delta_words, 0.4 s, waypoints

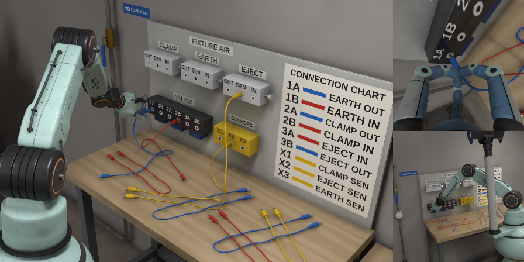R -203 744 1599, 49 58 66, -38 82 -44, 0, tips 0 -7 132, 8 4 133, -8 3 134. Base. Camera 880, 0 46 89, 100 0 0

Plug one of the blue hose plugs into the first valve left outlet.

R down 3 away 3 close 1t500504497i490494492m512494491 B500500500
